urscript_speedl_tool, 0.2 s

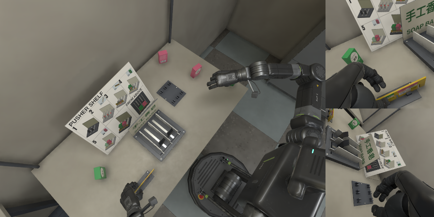R 263 803 446, -36 90 24, -92 -30 -25, 13, tips 15 33 124, 24 61 125, 6 61 125, -10 41 66, -22 39 59. L -117 913 -48, 21 95 23, 76 -1 -64, 18, tips 15 -30 124, 24 -64 126, 6 -63 125, -10 -40 66, -21 -39 59. Base. Camera 995, 0 93 37, 100 0 0

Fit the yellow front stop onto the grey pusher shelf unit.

speedl(in_tool([0.000, 0.000, 0.000, 0.00, 0.00, 0.00]), a=5) # right
rq_move(221) # right
set_thumb([0.000, 0.000, 0.000]) # right
set_index([0.000, 0.000, 0.000]) # right
set_middle([0.000, 0.000, 0.000]) # right
set_ring([0.000, 0.000, 0.000]) # right
set_little([0.000, 0.000, 0.000]) # right
speedl(in_tool([-0.028, -0.003, 0.080, 0.02, -0.02, 0.05]), a=5) # left
rq_move(208) # left
set_thumb([0.000, 0.000, 0.000]) # left
set_index([0.000, 0.000, 0.000]) # left
set_middle([0.000, 0.000, 0.000]) # left
set_ring([0.000, 0.000, 0.000]) # left
set_little([0.000, 0.000, 0.000]) # left
set_base([0.000, 0.000, 0.00])
